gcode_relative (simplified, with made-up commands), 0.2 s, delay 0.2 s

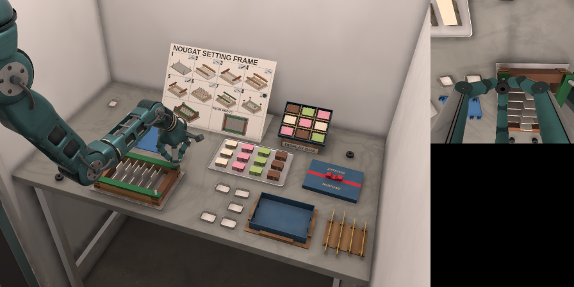R 391 352 82, -1 7 -100, -85 -52 -2, 23, tips 0 -19 152, 18 10 152, -17 10 152. Base. Camera 381 -724 1012, 10 77 -63, 99 -14 0

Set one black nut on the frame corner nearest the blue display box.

G91 G1 X0.2 Y-0.3 Z-1.1 A0.0 B0.0 C0.0 S7.9
